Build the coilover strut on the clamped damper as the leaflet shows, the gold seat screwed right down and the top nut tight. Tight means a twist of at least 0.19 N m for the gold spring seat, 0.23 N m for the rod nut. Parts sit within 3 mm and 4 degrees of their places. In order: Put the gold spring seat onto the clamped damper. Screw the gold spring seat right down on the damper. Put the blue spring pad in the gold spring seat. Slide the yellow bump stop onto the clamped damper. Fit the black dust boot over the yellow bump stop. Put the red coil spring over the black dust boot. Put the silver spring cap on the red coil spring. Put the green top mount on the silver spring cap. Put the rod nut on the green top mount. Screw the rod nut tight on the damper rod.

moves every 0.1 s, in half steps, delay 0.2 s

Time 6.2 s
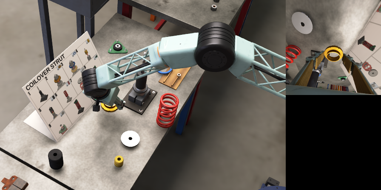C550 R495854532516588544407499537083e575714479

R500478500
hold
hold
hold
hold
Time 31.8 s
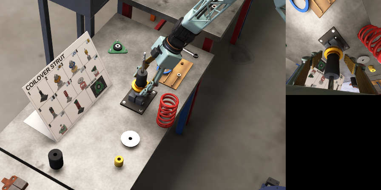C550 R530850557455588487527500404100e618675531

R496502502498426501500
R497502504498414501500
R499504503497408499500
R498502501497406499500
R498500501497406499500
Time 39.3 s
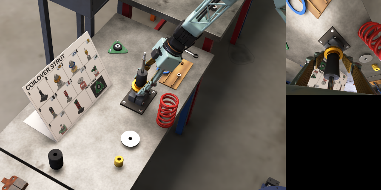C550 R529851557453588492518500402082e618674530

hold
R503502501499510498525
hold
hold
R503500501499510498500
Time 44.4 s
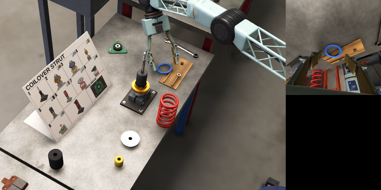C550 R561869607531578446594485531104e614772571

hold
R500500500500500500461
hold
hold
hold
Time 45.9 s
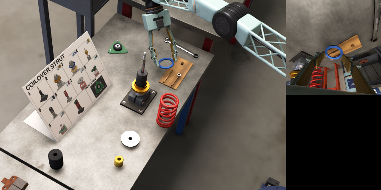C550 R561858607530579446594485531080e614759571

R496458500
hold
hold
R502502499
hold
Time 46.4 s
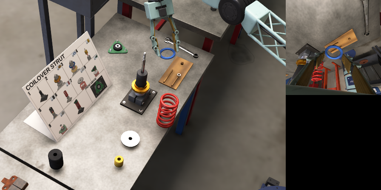C550 R560843607528581448594487531080e615742570

hold
hold
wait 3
R497484495
R492466488501500502500
R485436476504500503500
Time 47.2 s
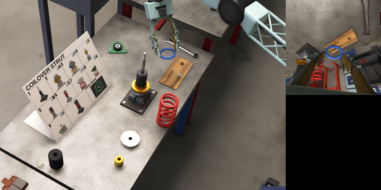C550 R560843607528580447594487531080e615743570

R478414466504500505500
R475396461505500506500
R474390459505500506500
R474394459503500505500
R471398456501500506500
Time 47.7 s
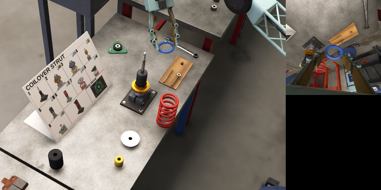C550 R555821598525583451595490531080e615718561

R466402452501500506500
R463400444501500506500
R459410431503500505500
R451426419503500505500
R448448412501500506500
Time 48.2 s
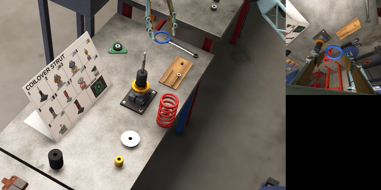C550 R547797587520586453595494531080e616700552

R448466412501500506500
R451486413501500506500
R453506418501502506500
R464538442
R477568464
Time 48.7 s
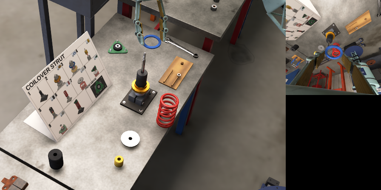C550 R534787564517588456595498531080e614685536

R489590485
R494596496499500503500
R498596501
R498598501
R501596497
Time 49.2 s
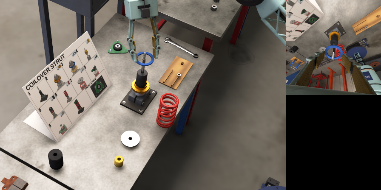C550 R529807557516588455595499531080e608690533

R502594495
R502592495
R500590500
R501572502
R503552501
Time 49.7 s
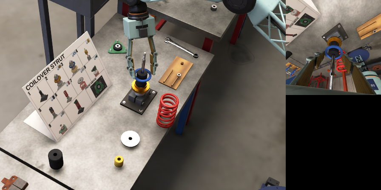C550 R529832556516588455595499531080e603701536

R503522501
hold
hold
hold
R496508502
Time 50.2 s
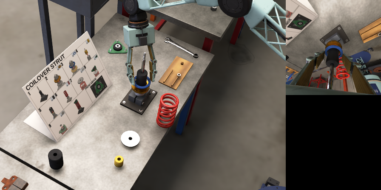C550 R530841556515588455595500531080e602706538

R495514503
R496520502
R499520503
R501520502501502502500
R501516502
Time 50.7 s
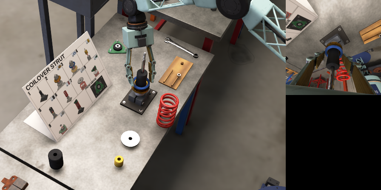C550 R529844557515588455595499531080e601709538

R500510500
hold
hold
R500500500500498500524
hold
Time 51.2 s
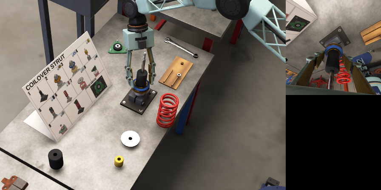C550 R529846557514589456595500530080e601709538

hold
hold
hold
hold
R496494506
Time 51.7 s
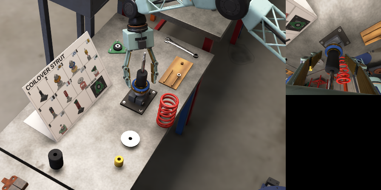C550 R529846557515588456595500531104e601710538

R494482516
R493460528
R495434536
R495412527503500501500
R503402501507500501500
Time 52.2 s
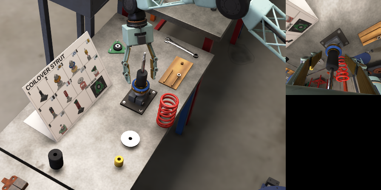C550 R528841561514589456595500531104e601710539

R512408464510500502466
R517424432511500504500
R523446412510500502500
R524464400512500501500
R520474396512498501500
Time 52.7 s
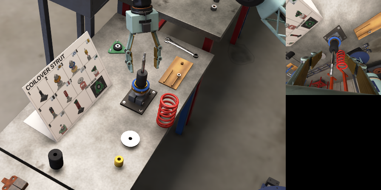C550 R531818552511592463595501530092e609683528

R517480390512498501500
R512490388512500501500
R504504386510500502500
R493516386510498502500
R482526389510498502500
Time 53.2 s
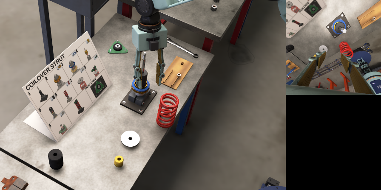C550 R535814526508596472595500530070e614666510

R472532396510500502500
R463542402511500504500
R459550407511500504500
R452552407511500504500
R447556410509500505500
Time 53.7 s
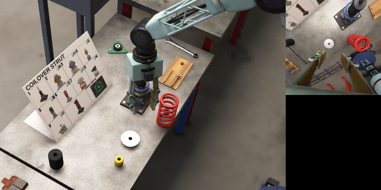C550 R528823499507598482595499531070e609662491

R445562415510500507500
R447568419510500507500
R450574422510500507500
R455578433511500508500
R466584452511500508500
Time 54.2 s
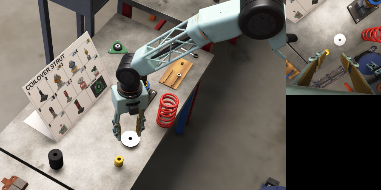C550 R513841475504600493595498531070e595675470

R478576471510500507500
R488560488507500506500
R496534497
hold
R501502502
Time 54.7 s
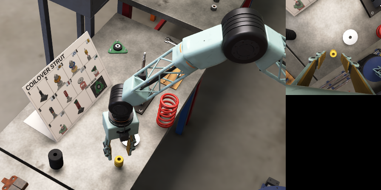C550 R508857467502600500595498531070e587685463

hold
hold
R500516500
R502532499
R502546499
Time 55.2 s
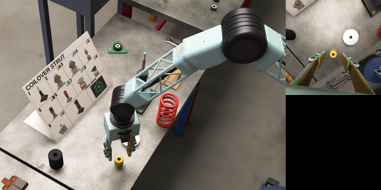C550 R508858467500600500595500531070e587686463

R499544498
R499540498
R498532501
R500516500
R500506500
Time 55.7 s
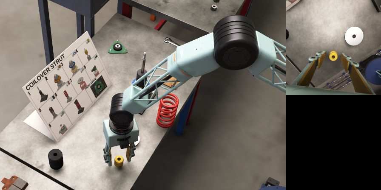C550 R508869467501600500595499531070e583692463

hold
R500500500501500502460
R500500500501500502460
R500500500500500500460
hold
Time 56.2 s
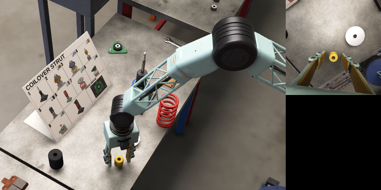C550 R508870467500600500595500531070e582694463

R500500500500500500463
hold
hold
hold
R500498500
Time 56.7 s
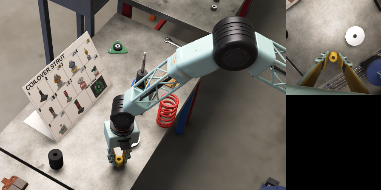C550 R508870467500600500595500531036e582693462

R500484500
R501468502
R502440508
R503422516499500498500
R508412536
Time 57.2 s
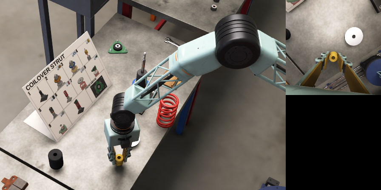C550 R508866467499600500595501531036e584691462

R510416555
R514426564
R514434564
R511456552
R509472538
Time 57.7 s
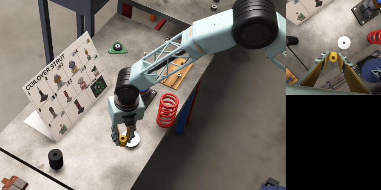C550 R511844479499600500595501531036e593677469

R504488518
hold
hold
R500502500
R501498502
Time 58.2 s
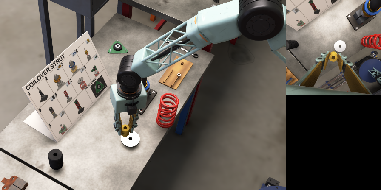C550 R512839485500600500595500531036e597673473

R502486510
R505468520
R511442537
R513424551
R514414564
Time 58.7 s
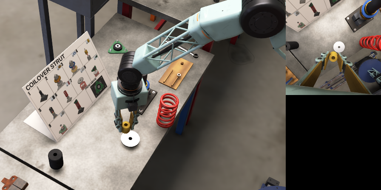C550 R513835488500600500595500531036e598671474

R515416570
R515420579
R516422587
R522430589
R523438587
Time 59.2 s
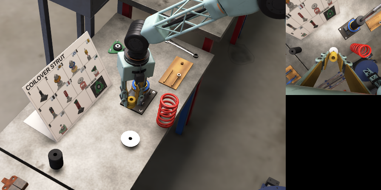C550 R517813506499600500595501531036e609660482

R523440588
R523438591
R522436594
R520436595
R521442596
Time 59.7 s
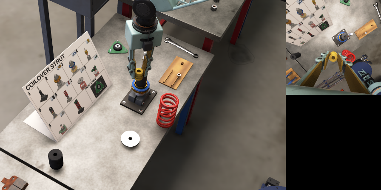C550 R523796529499600499595501531036e619653493

R522448594
R519470584
R515500570
R508528545
R501536522
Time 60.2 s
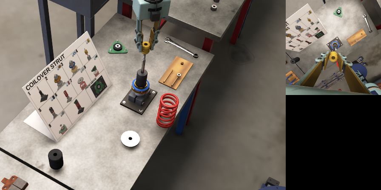C550 R528784553500600499595501531036e625652504

R498526505
hold
hold
hold
R499512498
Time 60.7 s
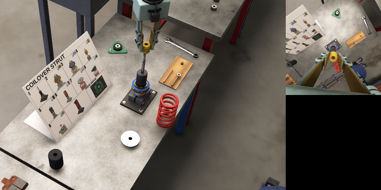C550 R529789557500600500595500531036e624655508

R500526500
R500544500
R503552501
R500558500
R496562500
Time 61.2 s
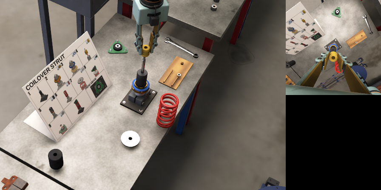C550 R529796557501600500595499531036e622656509

R496574500
R500588500
R498578501
R501558502
R500538500
